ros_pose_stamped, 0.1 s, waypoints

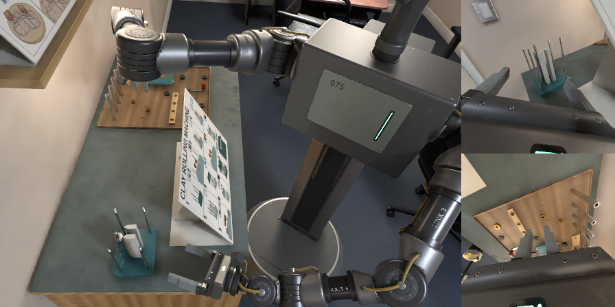R 214 -687 182, -17 -13 -98, 49 -87 3, 23. L 601 -183 121, 29 -96 0, -83 -25 -50, 110. Base. Camera 808 41 920, -56 -31 -77, -56 83 7
right_pose: {position: {x: 0.2141, y: -0.6866, z: 0.1824}, orientation: {x: 0.962, y: 0.252, z: -0.100, w: 0.040}}
right_gripper: {position: 0.0233}
left_pose: {position: {x: 0.6005, y: -0.1826, z: 0.1207}, orientation: {x: 0.438, y: -0.554, z: 0.658, w: 0.262}}
left_gripper: {position: 0.1100}
base: {forward: 0.0000, left: 0.0000, turn_left: 0.000}

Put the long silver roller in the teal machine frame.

right_pose: {position: {x: 0.1921, y: -0.7070, z: 0.1822}, orientation: {x: 0.948, y: 0.294, z: -0.112, w: 0.050}}
left_pose: {position: {x: 0.6004, y: -0.1822, z: 0.1207}, orientation: {x: 0.438, y: -0.553, z: 0.658, w: 0.262}}
